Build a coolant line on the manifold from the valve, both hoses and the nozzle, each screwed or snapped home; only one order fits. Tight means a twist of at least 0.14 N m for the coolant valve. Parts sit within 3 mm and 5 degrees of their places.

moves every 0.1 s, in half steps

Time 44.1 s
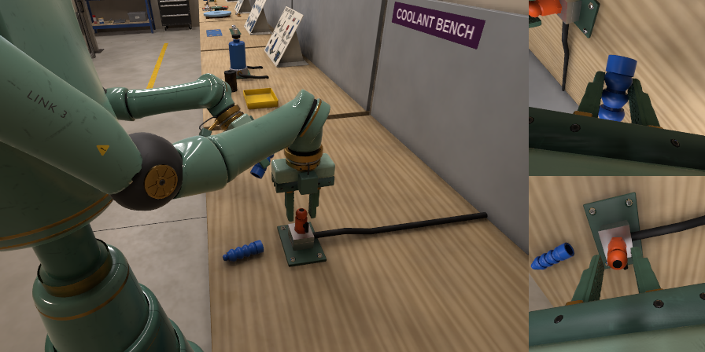C533 R514611384500600501597500524036e463552333 L496609427556576467466557575031e394566438

R500500500500408500500
R500498500500398500500
R500500500500398500500e523492481
R500500502500398500500e525490482
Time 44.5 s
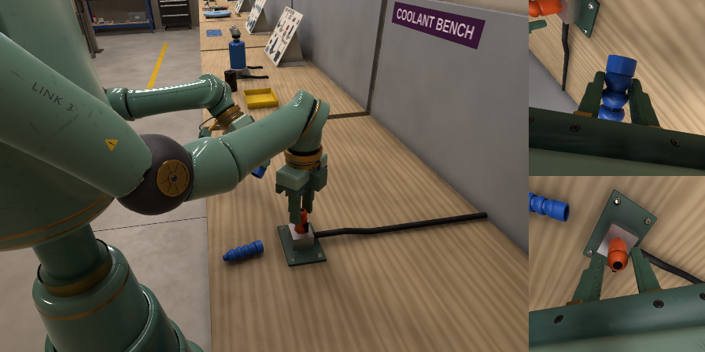C533 R514611383500600501554500584036e466551329 L496609427556576467466557575031e394566438

R500498500500398502500
R498498500500398502500
R498498500500398500500
R500498500500398500500
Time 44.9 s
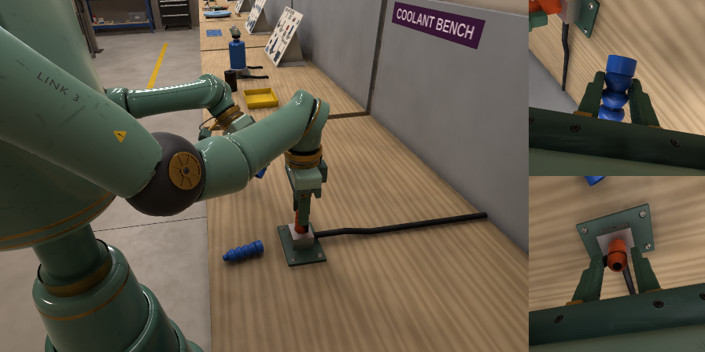C533 R514611382499600500479500598036e470549326 L496609427556576467466557575031e394566438

R500500498500398500500
R500500498500398502500
R500498500500398500500
R500498500500398500500
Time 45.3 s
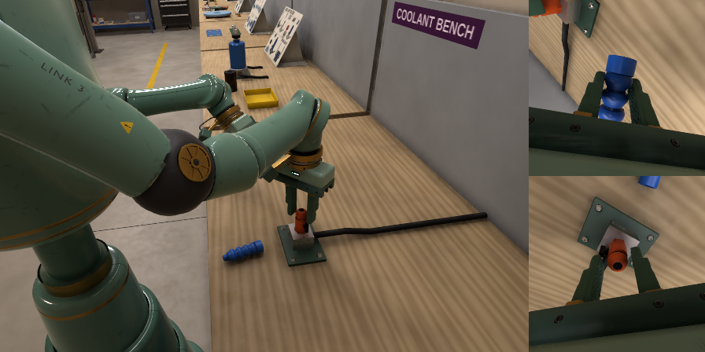C533 R515611381500600499422500563036e473547324 L496609427556576467466557575031e394566438

R500500500500398500500
R500500500500398500500
R498500500500398502500
R500500500500398502500
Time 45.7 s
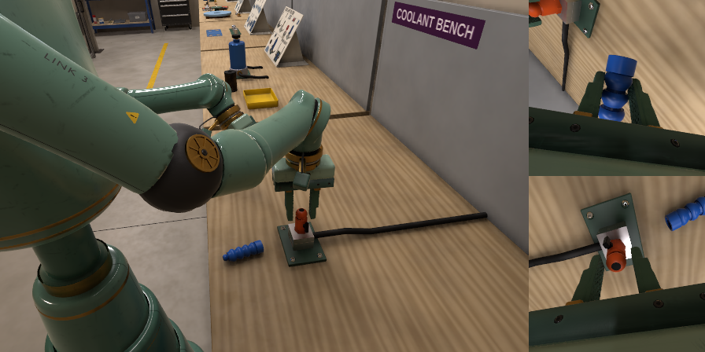C533 R516611382500600498402500481036e476545323 L496609427556576467466557575031e394566438

R500498500500420500500
R498498500500462500500
hold
R500500500
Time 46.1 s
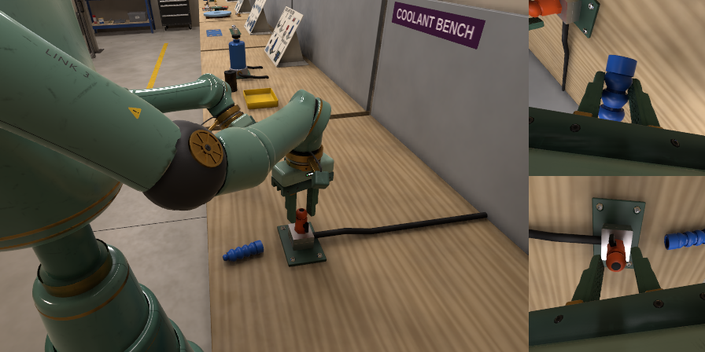C533 R516611382500600498410500456036e477544323 L496609427556576467466557575031e394566438

R500500500502500500465
hold
hold
hold
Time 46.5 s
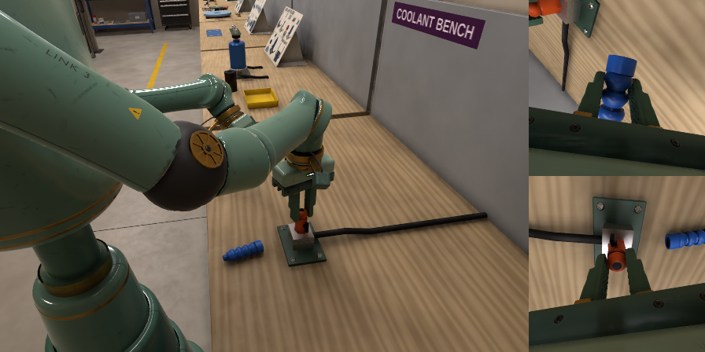C533 R517611382500600499410500455023e477544323 L496609427556576467466557575031e394566438

R498500500500522500500
R498500500500560500500
R498500500500584500500e495502503
R498500500500592500500e495504503
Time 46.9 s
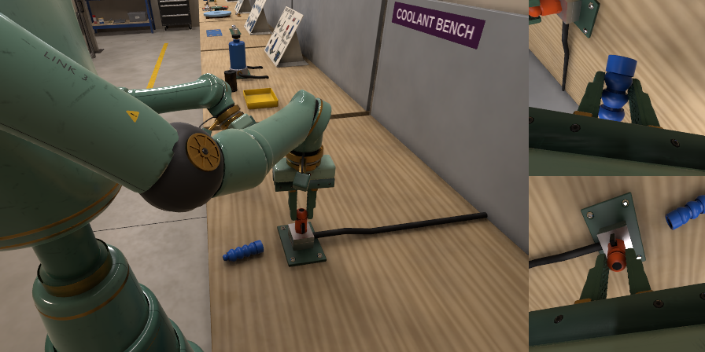C533 R516611382500600499400500501023e476544323 L496609427556576467466557575031e394566438

R498500500500594500500
R498500500500594500500
R500500500500594500500
R500500500500594500500
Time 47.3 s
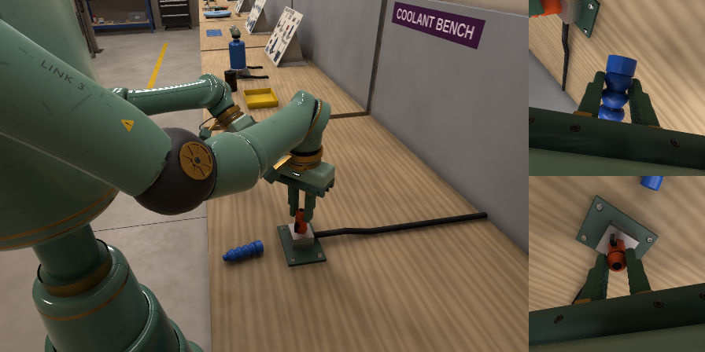C533 R515611382499600499425500566023e474546324 L496609427556576467466557575031e394566438

R500498498500594500500
R500498498500594500500
R500498498500588500500
R500500500500578500500
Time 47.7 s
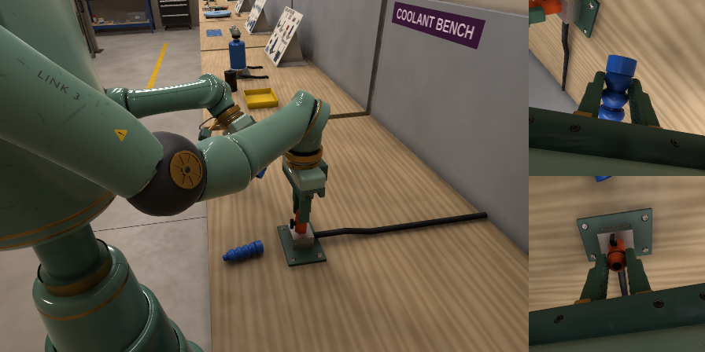C533 R514611382499600500482500598023e471548326 L496609427556576467466557575031e394566438

R500500500500562500500
R500500500500544500500
R500500498500526500500
R499500498500512500500
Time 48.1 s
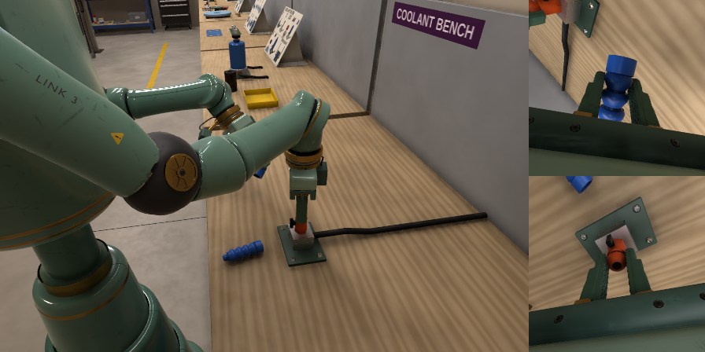C533 R514611382499600500510500600023e469549328 L496609427556576467466557575031e394566438

hold
hold
R500500498500502500525
hold
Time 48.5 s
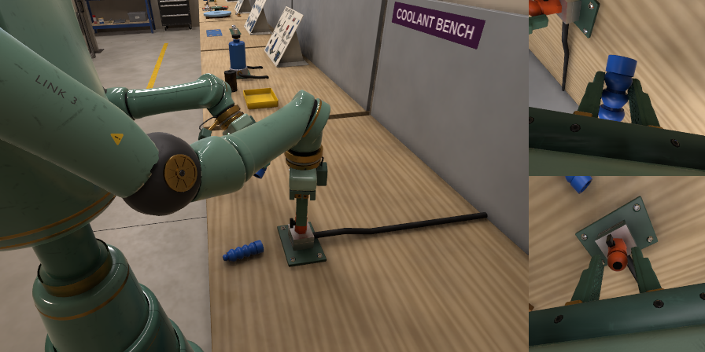C533 R514611382499600500511500599047e469549327 L496609427556576467466557575031e394566438

hold
R498498501
R498494501 L500498498
R498474500e506498491 L504496491503506495500
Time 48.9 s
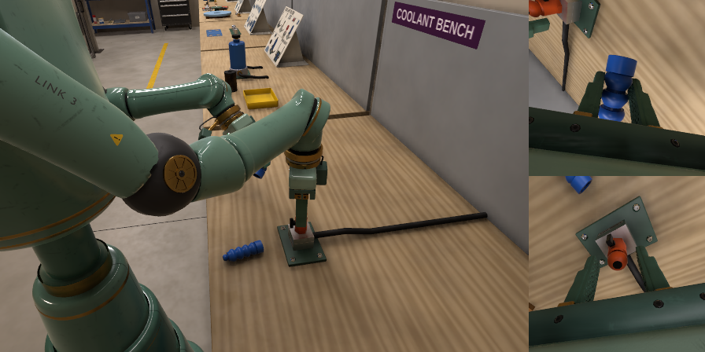C533 R514610382499600500511500599047e469549327 L497608426556576467467557575031e394566438

R493452494500498500515 L511492480505514487500
R471446476500488500500 L516486469509518482500
R445452455500478502500 L518484463510522478500
R426470442500470502500 L519482459510526476500
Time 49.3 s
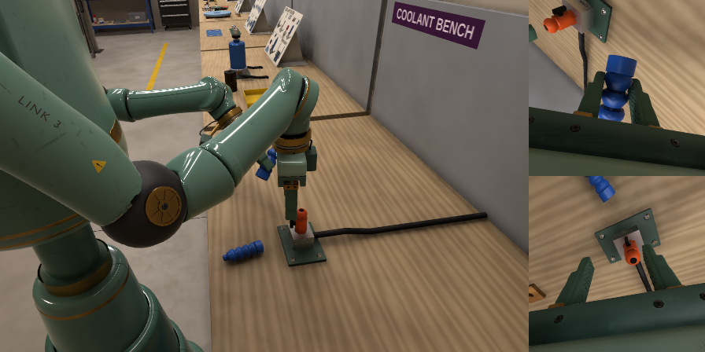C533 R506599376499600501500499600062e466554320 L500606419561570463487555582031e394566438

R417494437498466501500 L521482458510526476500
R417516436498466501500 L522484456512526476500
R419532438498468501500 L519484457512526476500
R422548443500470502500 L517484459510526476500
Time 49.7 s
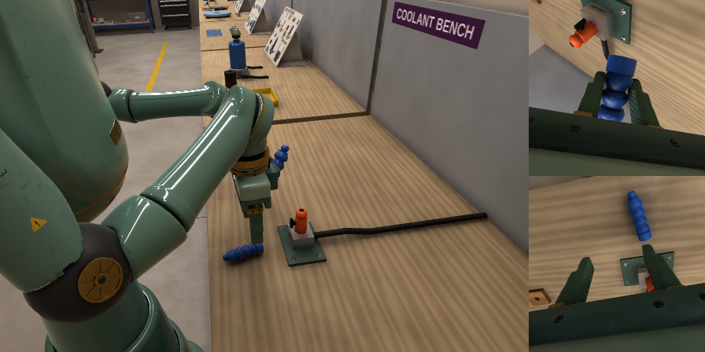C533 R490602364500600500478500598062e454561304 L504603411565563457510549587031e397566439

R430556449500474502500 L517482459510526476500e513500499
R446548459500478502500 L519482459510526476500
R462536470500484500500 L521482460510526476500
R481520485 L519484459510524476500
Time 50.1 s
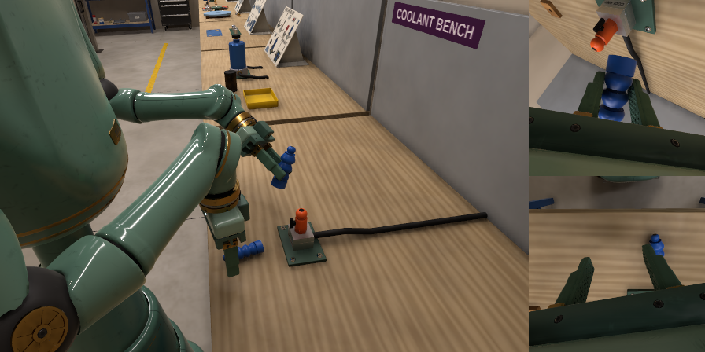C533 R478613354499600500462500593062e447562291 L509599401566554448539536585031e401566439

L517484459510524476500
L517484459511526474500
L516484461510526476500
L517482459510526476500
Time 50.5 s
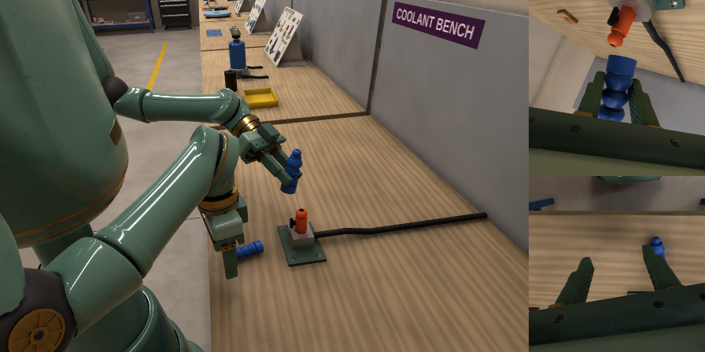C533 R478613354499600500462500593062e446562291 L513595392565546439559520578031e406565441

L515484458512526476500
L515486458512526476500
L514488460510524478500
L512502470506518483500e522498487
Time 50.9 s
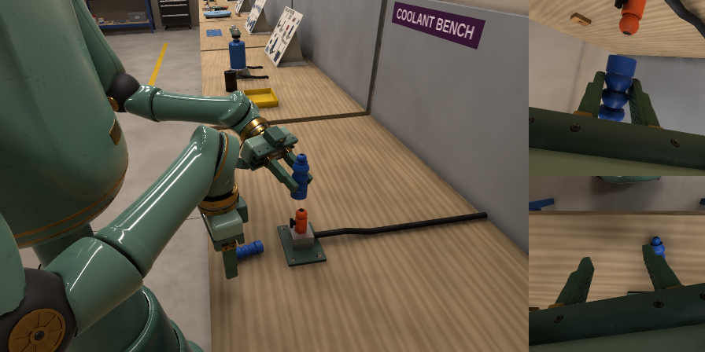C533 R478613354499600500462500593062e446562291 L516593383560540431575502566031e413564441

L506518483504510491500
L502516492
L498506500
L498502501500500500500
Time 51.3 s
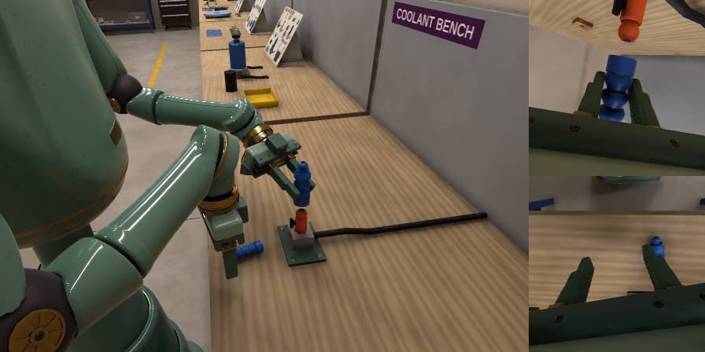C533 R478613354499600500462500593062e446563291 L516596381559540430577499564031e415564439

hold
hold
hold
L500516500
L500534502
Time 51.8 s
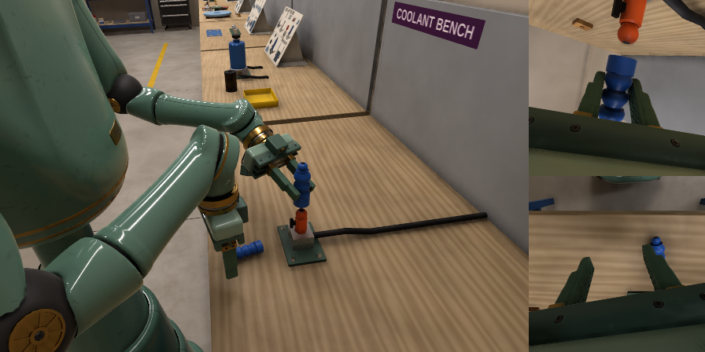C533 R478613354499600500462500593062e446563291 L516597381559540430577499564031e415564438

L498532501498500500500
L498524500
L496520499
L496518501
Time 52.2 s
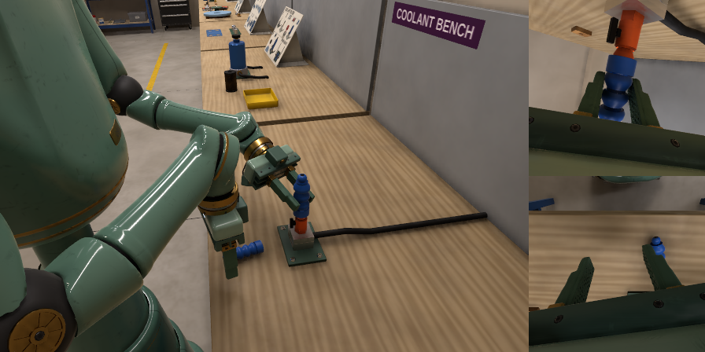C533 R478613354499600500462500593062e446563291 L516603381559538429577499564031e416564436

L495520503
L495518505
hold
L493512504
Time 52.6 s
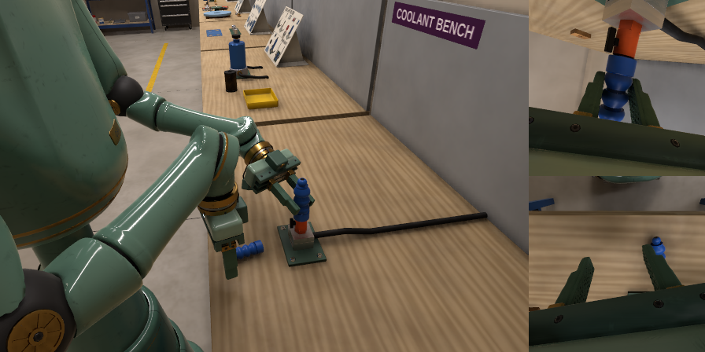C533 R478613354499600500462499593062e446563291 L517605381560538429577499564031e416564435

hold
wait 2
L498506501
L500502500
L500498500
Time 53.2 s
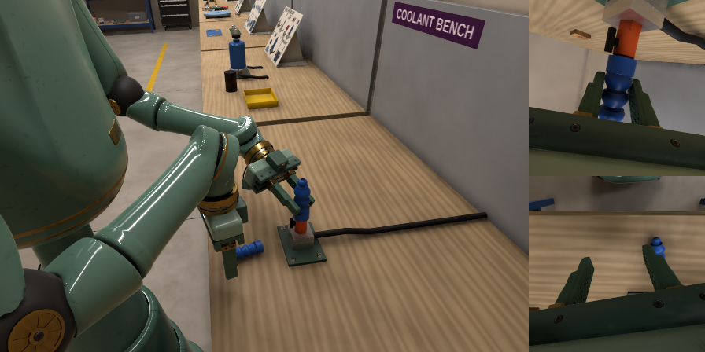C533 R478613354499600500462500593062e446563291 L517605381559538429577499564031e417564435

L500496500
hold
hold
hold
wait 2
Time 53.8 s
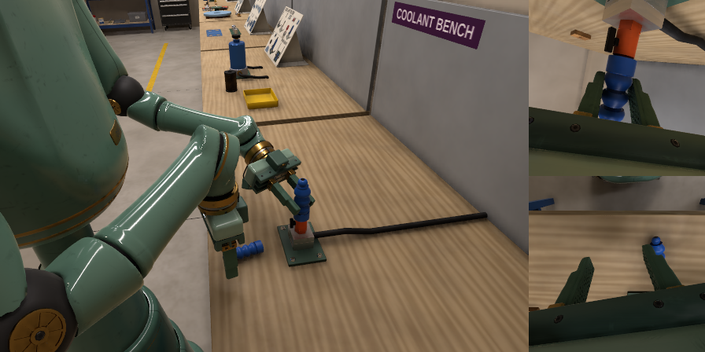C533 R478613354499600500462500593062e446563291 L517605381559539429577499564031e416564436

R505500514501500494500 L500500500
R512498532505500487500 L499504498
R519498546509500480500 L499506498
R523498555511500474500
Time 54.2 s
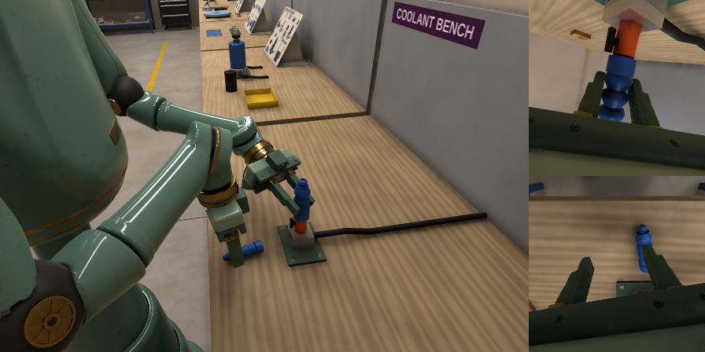C533 R481613362510599505462500593062e446563294 L517605381559538429577499564031e417564435

R526498558511500472500
R525496556513498472500
R520496544510498478500
R512496532508500484500
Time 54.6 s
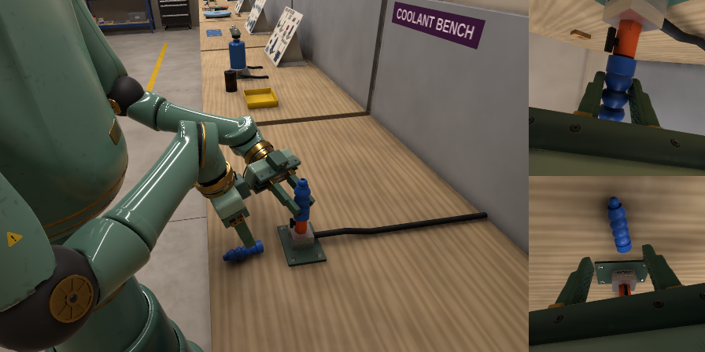C533 R486613373528595512462500592062e447563298 L517605381559539429577499564031e417564435

R506498518
hold
hold
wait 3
R502500499
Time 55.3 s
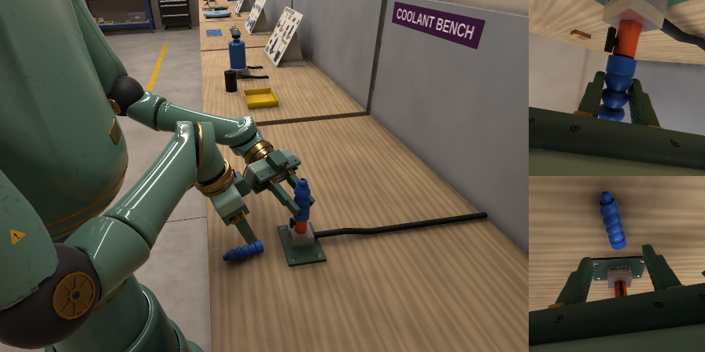C533 R486613374530594513462499592062e447564299 L517605381559539429577499564031e417564435

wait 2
R500500498
hold
R500500500500500498500
R500498500501500494500
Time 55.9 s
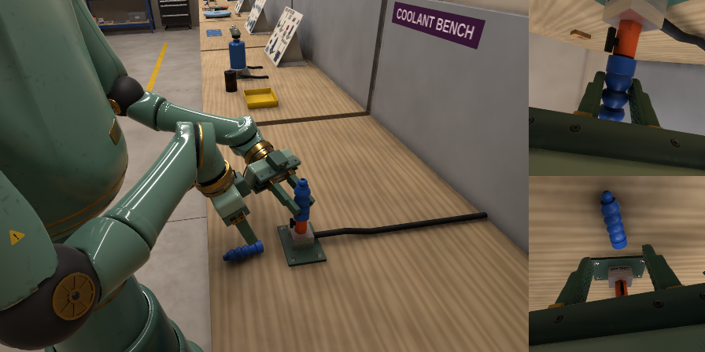C533 R486613374530594513462499592062e447563299 L517605381559539429577499564031e417564435

R498496500505500489500
R496494499506500485500e497498481
R496494501508500484500
R498496501508500485500
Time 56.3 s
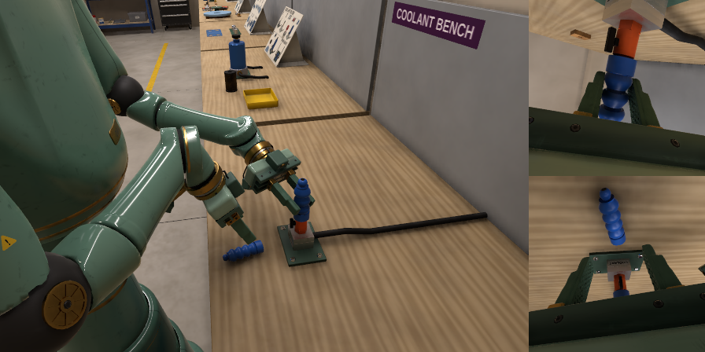C533 R485612374540590517462499592062e446563295 L517605381559538429577499564031e417564435

R498496501505500487500
hold
hold
hold
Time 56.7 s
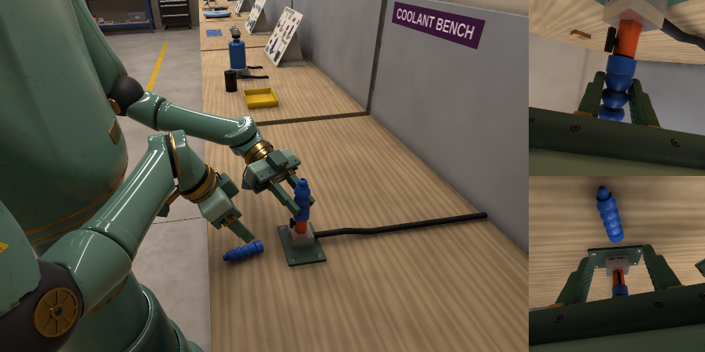C533 R485612374545587519462499592062e445563294 L517605381559538429577499564031e417564435

R500502498499500506500
R499502496494502515500
R497502495490502522500
R497502497489500526500
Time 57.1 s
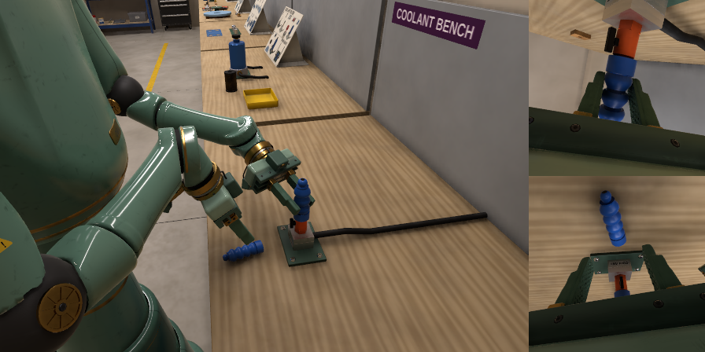C533 R485612373536592515463499593062e446564296 L517605381559539429577499564031e417564435

R496502499489500528500
R494502499489500526500
R497500497491500520500
R497500497492500515500
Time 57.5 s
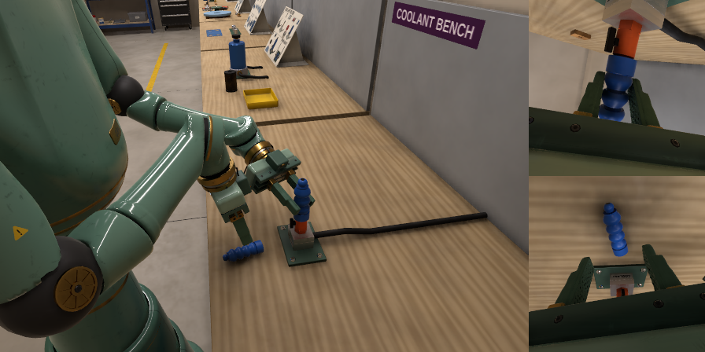C533 R484612373519598508463499593062e447564303 L517605381559538429577499564031e417564435

R499500498496500509500
hold
hold
hold
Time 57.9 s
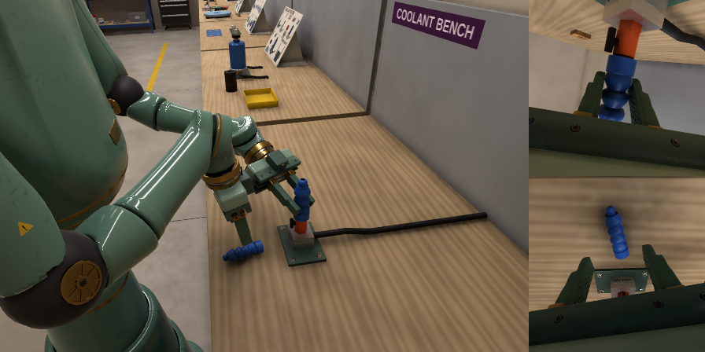C533 R484612373515599506463500593062e447564304 L517605381559539429577499564031e417564435

R502500500502500492500
R504500501506500485500
R503498503509500480500e499498471
R505498503513500474500
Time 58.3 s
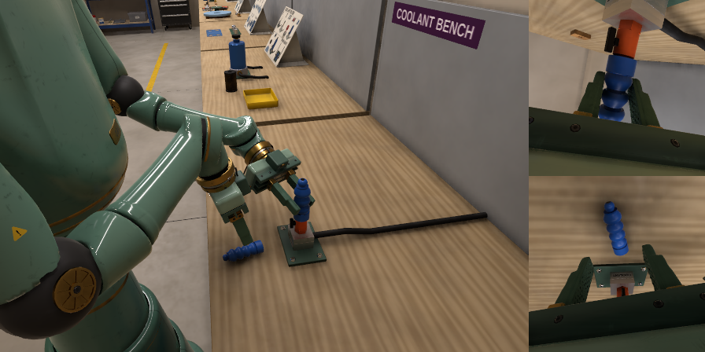C533 R484612373524596510463500593062e447564301 L517605381559538429577499564031e417564435

R507498504513500472500
R505498503511498474500
R503498503509498480500
R502498500508500485500
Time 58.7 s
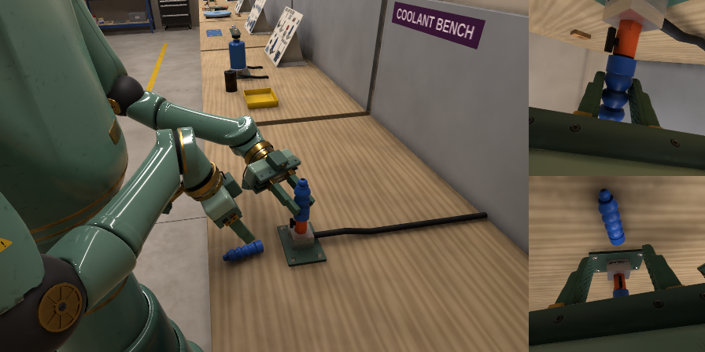C533 R485612374542589518462499592062e445563295 L517605381559538429577499564031e417564435

R502498500504500491500
hold
hold
R500500498496500507500
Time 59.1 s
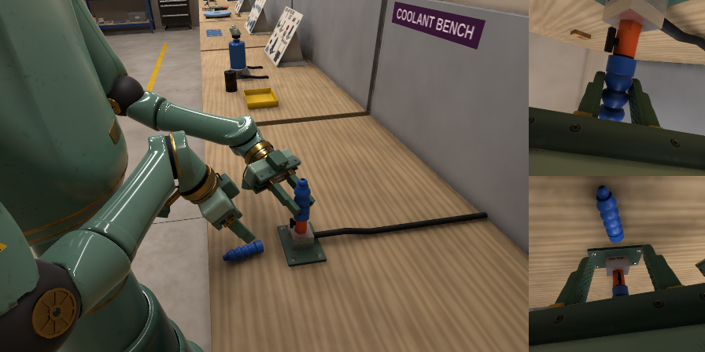C533 R485612374545587520462499592062e445563294 L517605381559538429577499564031e417564435

R499500498492500515500
R496502499491500520500
R494502499489502526500
R493502496489502528500e511500530
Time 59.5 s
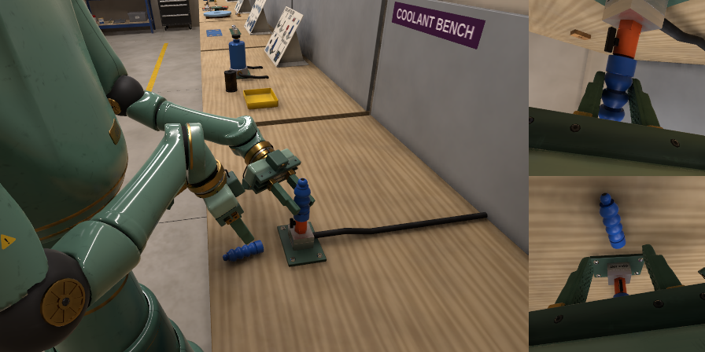C533 R485612374535593515462500592062e445564299 L517605381559538429577499564031e417564435

R493502496489500528500
R497500497490500522500
R498498500492500515500
R498500500496500507500
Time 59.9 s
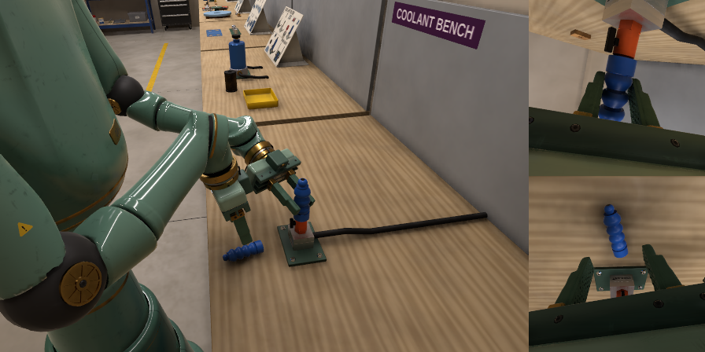C533 R484612373517598507462500593062e447564304 L517605381559538429577499564031e417564435

R498500500499500504500
hold
hold
R502500500502500492500
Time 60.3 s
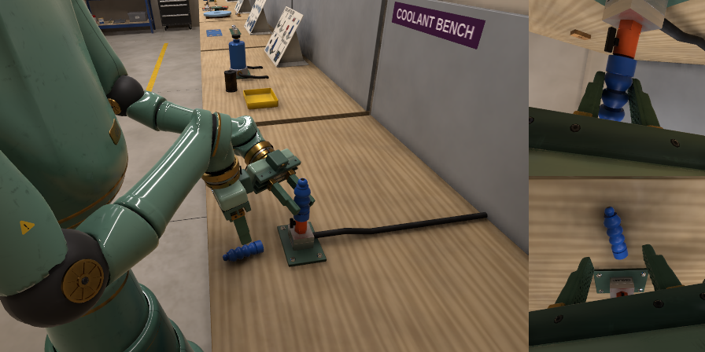C533 R483612373515599506462500593062e447564304 L517605381559538429577499564031e417564435

R504500501506500485500
R506500501509500480500
R508498502513500474500
R508498502513500472500
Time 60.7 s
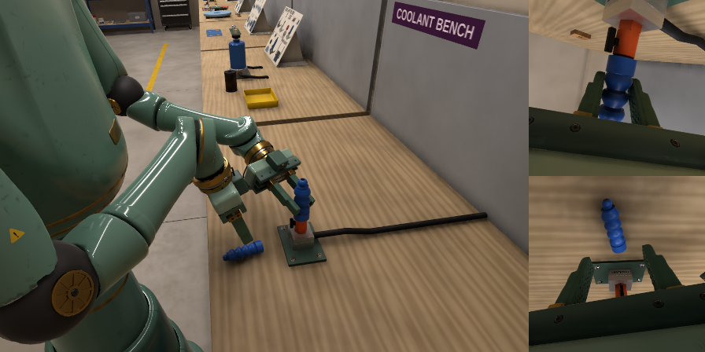C533 R484612374529595512462500593062e446564300 L517605381559538429577499564031e417564435

R506498501511500474500
R504498501510500478500
R504498501508498484500
hold
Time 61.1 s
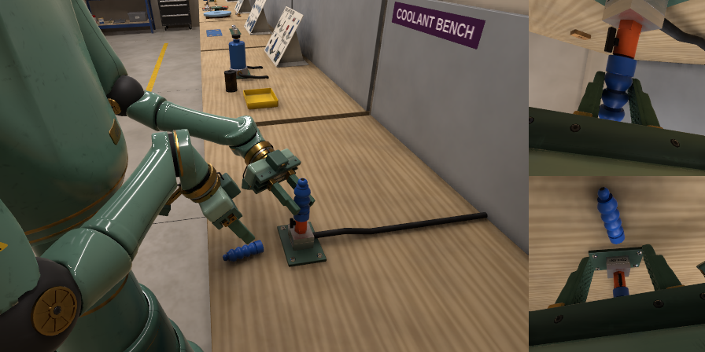C533 R485612374543588518462499593062e444564295 L517605381559538429577499564031e417564435

R502500500500500498500
hold
hold
R499500498498500508500
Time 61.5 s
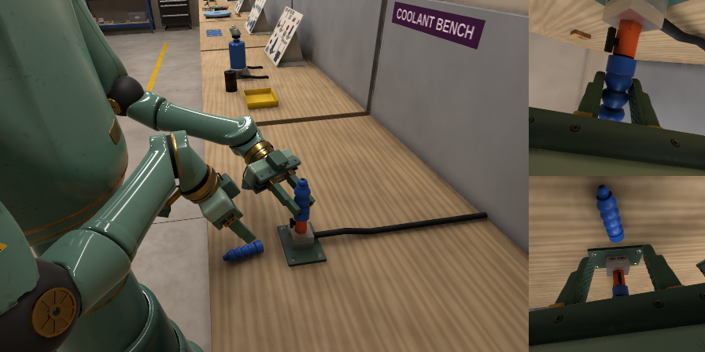C533 R485612374545587519462499592062e444564294 L517605381559538429577499564031e417564435

R497502497494500515500
R496502499491500520500
R496502499489500526500e512500526
R495500497489500528500e513500528
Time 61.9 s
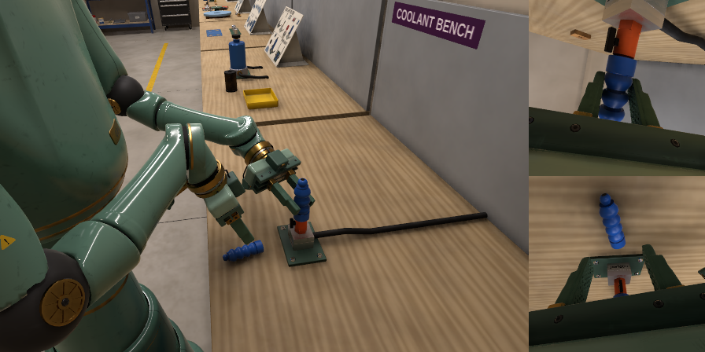C533 R485612374532594514462499593062e446564298 L517605381559538429577499564031e417564435

R493500496487500526500e509500531
R495500497491500520500
R496500499494500515500
R498500500496500509500
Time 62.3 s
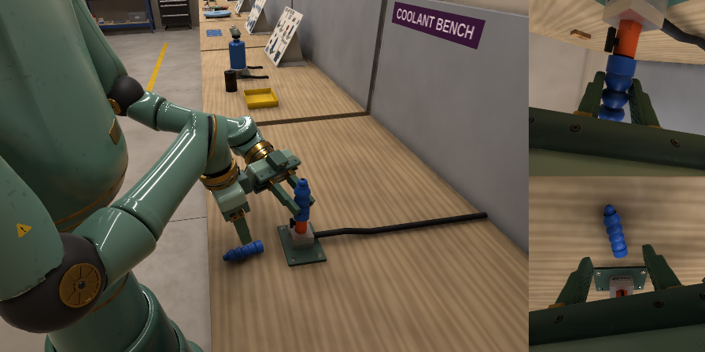C533 R483612373516598508462499593062e447564303 L517605381559538429577499564031e417564435

hold
hold
hold
R502500499504500493500
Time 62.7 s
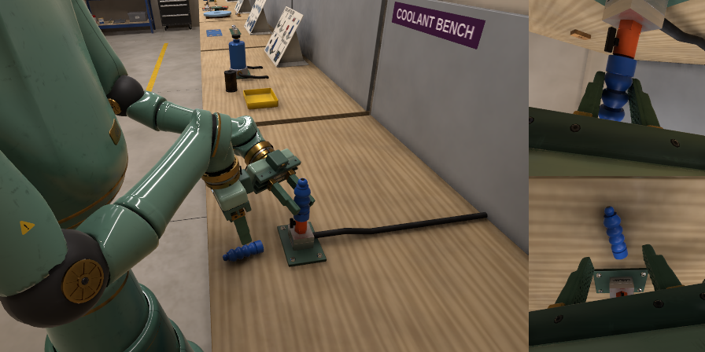C533 R483612373515599506462500593062e447564304 L517605381559538429577499564031e417564435

R504500499506500485500
R504498501509500480500
R506496501511500474500
R506498501511500472500
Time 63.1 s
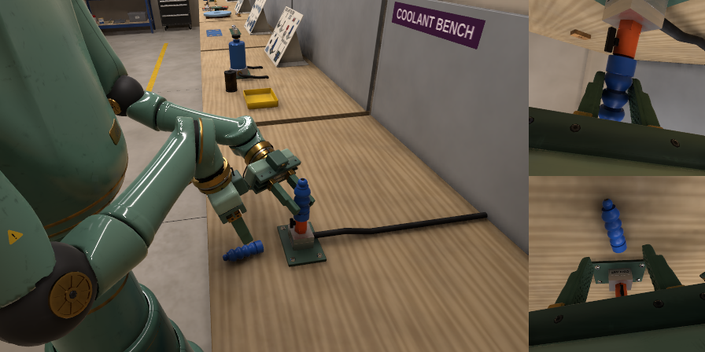C533 R484612373529595512462500593062e446564299 L517605381559538429577499564031e417564435

R505498503513500474500
R504498501509500480500
R504498499508500485500
R502498500504500491500
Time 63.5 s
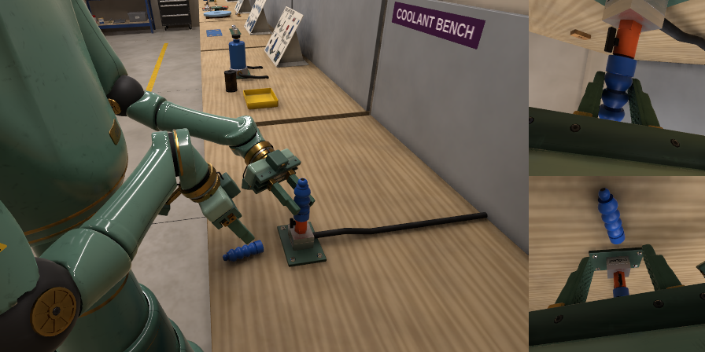C533 R485612374544588519462499593062e444564294 L517605381559538429577499564031e417564435

hold
hold
hold
R500502498498500508500
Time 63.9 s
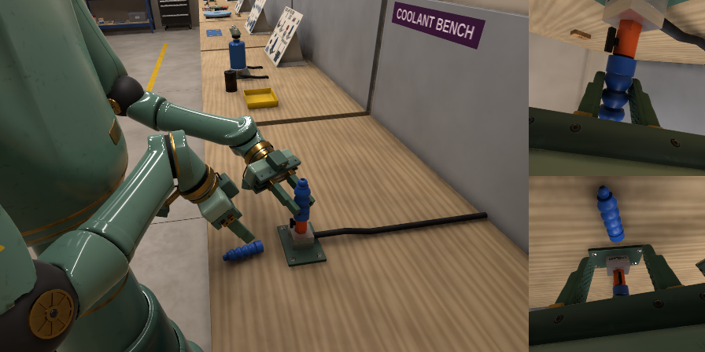C533 R485612374545587519462499593062e444564294 L517605381559538429577499564031e417564435

R498502500494500515500
R496502499491500520500
R496502499489500526500e513500528
R497502497489500528500
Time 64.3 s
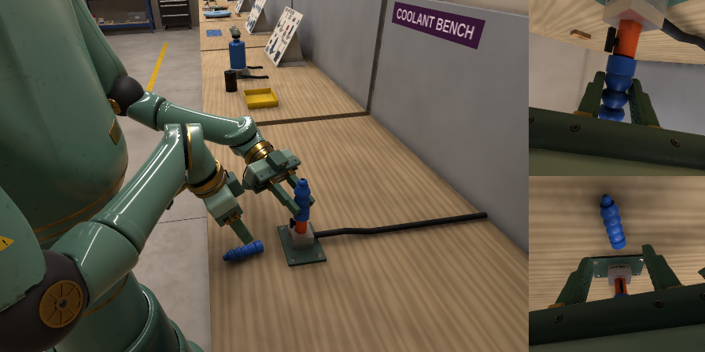C533 R484612374532594514462499593062e445564298 L517605381559538429577499564031e417564435

R496502499489500528500
R496502499490500522500
R499500498492500515500
R499500498496500509500
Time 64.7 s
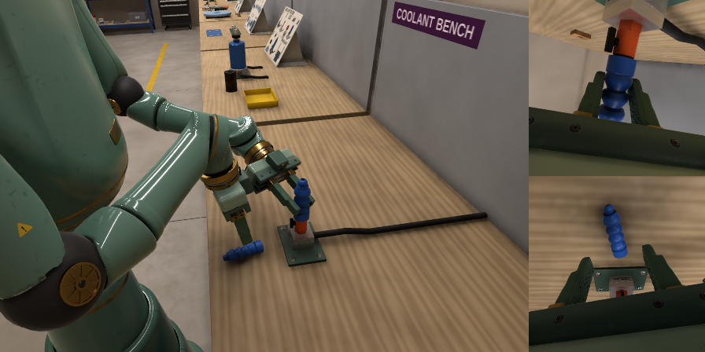C533 R484612373516598507462500593062e447564304 L517605381559538429577499564031e417564435

hold
hold
R502500500502500492500
R504498501506500485500
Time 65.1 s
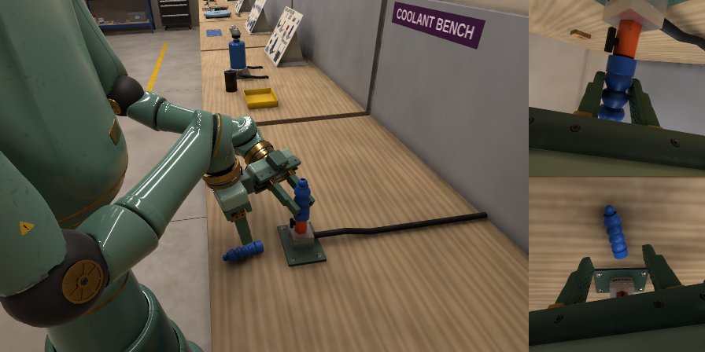C533 R484613373516598507462500593062e447564304 L517605381559538429577499564031e417564435

R506498501510500478500
R506500501511500474500
R506498501513500472500
R505496503513500472500
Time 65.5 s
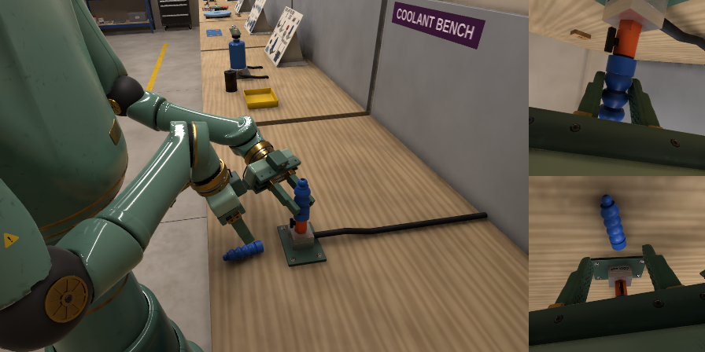C533 R485612374534593514462499593062e445564298 L517605381559538429577499564031e417564435

R506496501510500478500
R504498501506498485500
R502500500504498493500
R500500500
